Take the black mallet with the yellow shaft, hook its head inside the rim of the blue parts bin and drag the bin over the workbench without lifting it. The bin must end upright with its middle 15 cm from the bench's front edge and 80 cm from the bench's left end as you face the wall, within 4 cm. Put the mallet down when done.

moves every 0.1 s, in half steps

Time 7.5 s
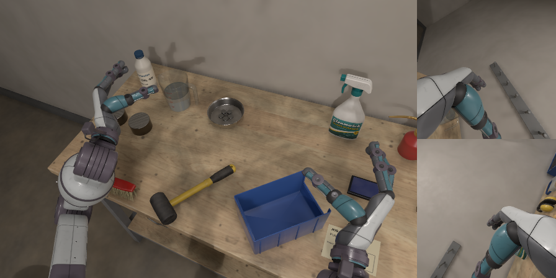C552 R552642342470485594595491529119t521487652i530630654m506630655e586755255 L435634413571491570570502429119t521513652i530370654m506370654e354735371

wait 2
Ri501500500m501500500
Ri503500500m502500500
Rm503500500
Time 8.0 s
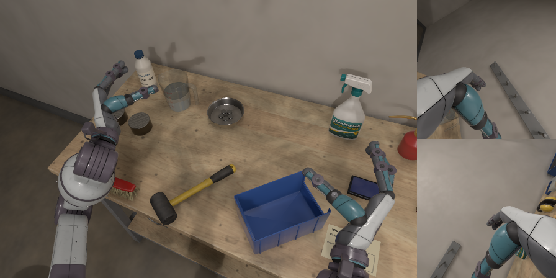C552 R552642342470485594595491529119t521486652i531629654m507630655e586755255 L435634413571491570570502429119t521513652i530370654m506370654e354735371

Ri502501500
hold
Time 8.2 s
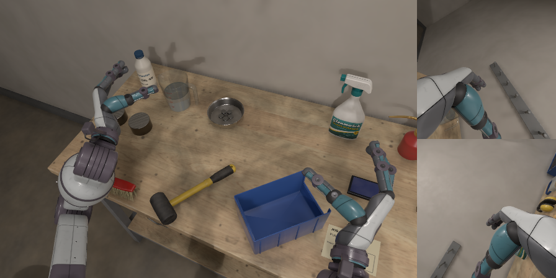C552 R552642342470485594595491529119t521486652i533630653m509630655e586755255 L435634413571491570570502429119t521513652i530370654m506370654e354735371

Ri501500500
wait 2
R500496500e490504512 L500496500e521510502
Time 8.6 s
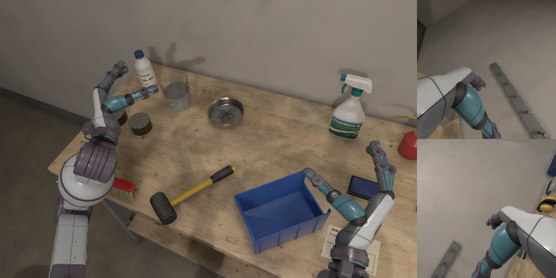C552 R552642342470485594595491529119t521486652i534630654m509630655e586755255 L435634413571491570570502429119t521513652i530370654m506370654e354735371

R500484498e470506534 L500484498e562522505
R500470498e456500547 L500470498e588522504
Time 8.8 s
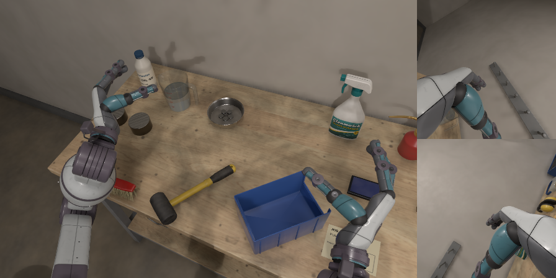C552 R552640341470485594595491529119t521486652i534630654m509630655e583756258 L435632412571491569570502428119t521513652i530370654m506370654e360737371

R500458498e454488547 L500460500e595510499
R500502502e504498497 L500504502
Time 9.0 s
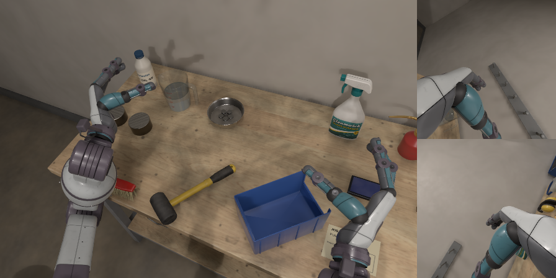C552 R552640342470486594595492529119t521486652i534630654m509630655e578758263 L435631412571491569570502428119t521514652i530370654m506370654e364738371

hold
R501494494 L502496498
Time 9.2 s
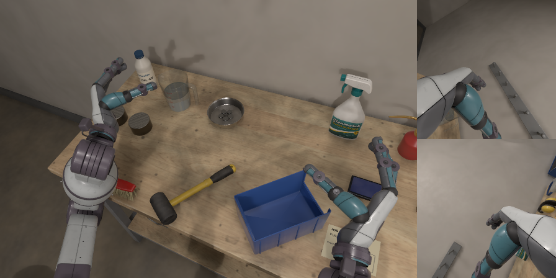C552 R552638341470485594595492529119t521486652i534630654m509630655e581756261 L435631412571491569570502428119t521514652i530370654m506370654e363737371

hold
R498500502 L498500502
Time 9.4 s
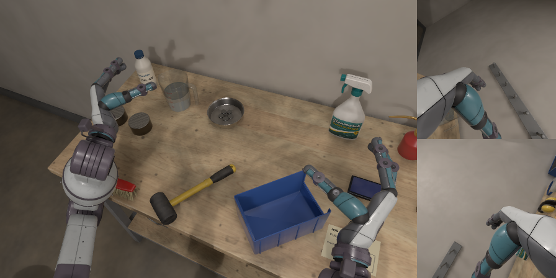C552 R552638341470485594595491529119t521486652i534630654m509630655e581756260 L435631412571491570570502429119t521514652i530370654m506370654e364737371

R502500500
Le475486498
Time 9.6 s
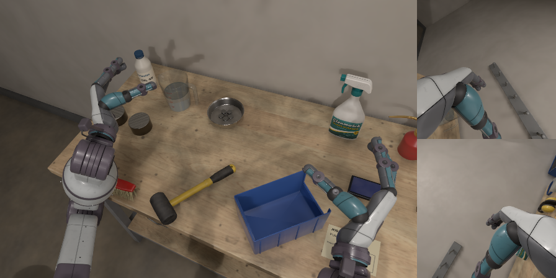C552 R552638341470485594595492529119t521486652i534630654m509630655e581756260 L435631413571491570570502429119t521514652i530370654m506370654e364737371

Le446468495
Le432456492
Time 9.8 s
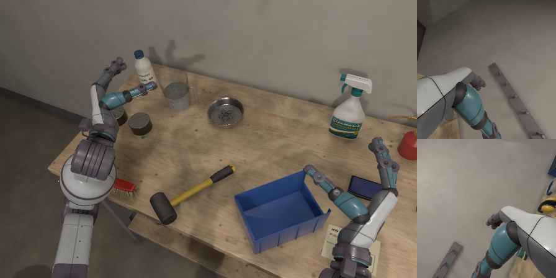C552 R552638341470485594595492529119t521486652i534630654m509630655e581756260 L435631412571491570570502429119t521514652i530370654m506370654e358734371

R498500500 Le429452490
Le431452488
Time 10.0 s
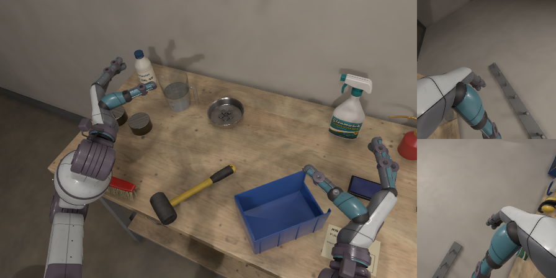C552 R552638341470485594595491529119t521486652i534630654m509630655e581756260 L435631413571491570570502429119t521514652i530370654m506370654e351729370

Le437450487
L500498498e438448485
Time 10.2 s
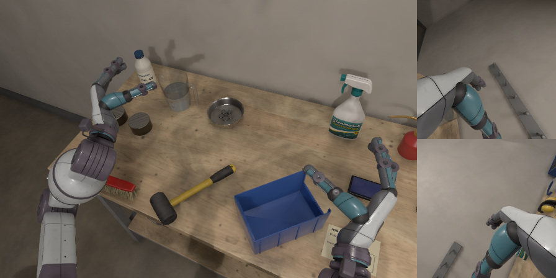C552 R552638341470485594595491529119t521486652i534630654m509630655e581756261 L435631413571491570570502429119t521514652i530370654m506370654e344724369

Le442448484
Le448448483
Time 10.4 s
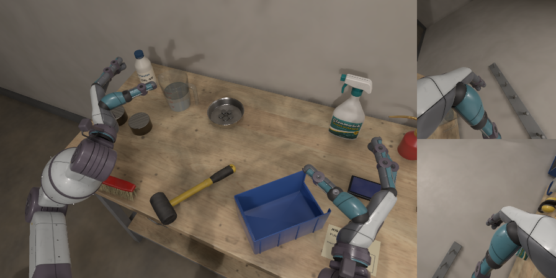C552 R552638341470485594595491529119t521486652i534630654m509630655e581756261 L435631412571491570570502429119t521514652i530370654m506370654e338718367

Le448448481
Le458456483
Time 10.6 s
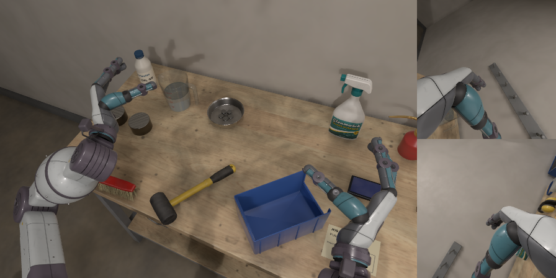C552 R552638341470485594595491529119t521486652i534630654m509630655e581756260 L435631412571491570570502429119t521514652i530370654m506370654e332712365

hold
hold
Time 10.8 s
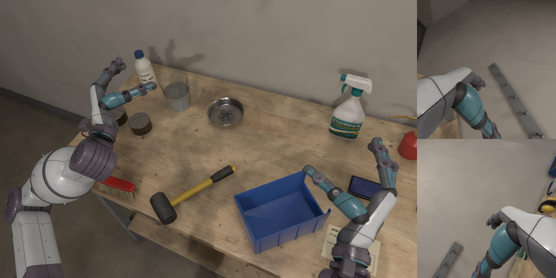C552 R552638341470485594595491529119t521486652i534630654m509630655e581756260 L435631412571491570570502429119t521514652i530370654m506370654e330710364

hold
hold
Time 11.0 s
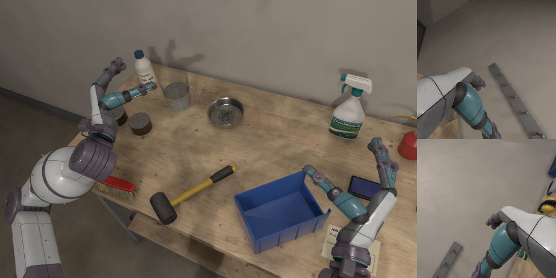C552 R552638341470485594595492529119t521486652i534630654m509630655e581756260 L435631412571491570570502429119t521514652i530370654m506370654e330710364

hold
hold
Re520488476
